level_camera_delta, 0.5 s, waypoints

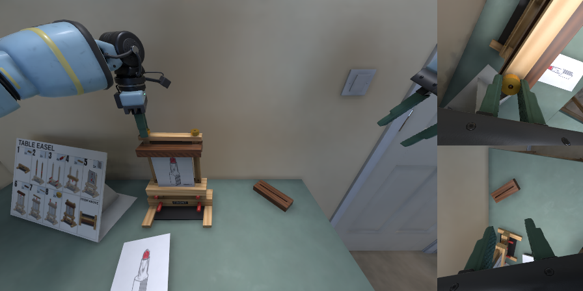R 350 129 273, -18 91 38, 33 42 -84, 42. L -224 203 421, -1 100 0, 32 1 -95, 23. Base. Camera 545, 0 52 86, 100 0 0

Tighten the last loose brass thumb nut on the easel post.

R500500500 L501501500499622500478 B500500500
